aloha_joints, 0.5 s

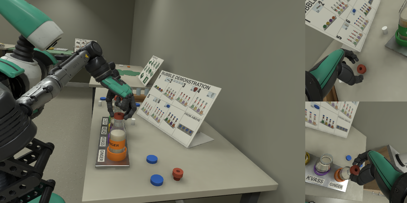R joints 115 69 -70 135 76 -98 72, 454 -204 974, 0 0 -100, 98 -17 0, 30, tips 16 23 124, 24 66 125, 4 69 125, -10 43 56, -22 42 51. L joints 95 83 -75 121 79 -59 21, 523 282 856, 0 0 -100, -94 34 0, 49, tips 15 -15 124, 24 -78 125, 6 -79 125, -10 -40 66, -21 -39 59. Torso joints 130. Base. Camera 385 -835 1231, 26 92 -30, 96 -24 12
[1.659, 1.456, -1.306, 2.115, 1.371, -1.029, 0.363, 0.51, 0.015, -0.015, 0.124, 0.024, -0.078, 0.125, 0.006, -0.079, 0.125, -0.010, -0.040, 0.066, -0.021, -0.039, 0.059, 2.004, 1.203, -1.217, 2.362, 1.326, -1.712, 1.257, 0.31, 0.016, 0.023, 0.124, 0.024, 0.066, 0.125, 0.004, 0.069, 0.125, -0.010, 0.043, 0.056, -0.022, 0.042, 0.051, 0.130, 0.000, 0.000, 0.000]

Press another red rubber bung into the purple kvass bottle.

[1.660, 1.455, -1.306, 2.115, 1.371, -1.031, 0.364, 0.51, 0.015, -0.015, 0.124, 0.024, -0.079, 0.125, 0.006, -0.079, 0.125, -0.010, -0.040, 0.066, -0.021, -0.039, 0.060, 2.045, 1.188, -1.218, 2.174, 1.344, -1.674, 1.060, 0.51, 0.015, 0.015, 0.124, 0.023, 0.078, 0.125, 0.005, 0.078, 0.125, -0.010, 0.040, 0.063, -0.021, 0.039, 0.057, 0.130, 0.000, 0.000, 0.000]
